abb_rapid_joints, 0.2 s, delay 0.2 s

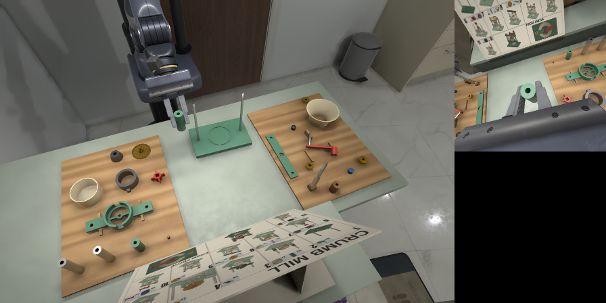R joints 1 15 99 -2 19 2, 586 -9 1094, 73 -2 -68, -3 -100 0, 23. Torso joints 495. Base. Camera 1039 -62 1582, -53 22 -82, 38 93 0
MoveAbsJ [0.8,15.2,98.6,-2.0,19.1,2.4], vmax, fine, tool0;
g_MoveTo 22.9;
Set_torso [494.6];
Set_base [0.0,0.0,0.0];

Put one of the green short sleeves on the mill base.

MoveAbsJ [-4.7,5.0,109.1,-1.1,19.0,1.7], vmax, fine, tool0;
g_MoveTo 16.3;
Set_base [0.1,-0.1,0.0];
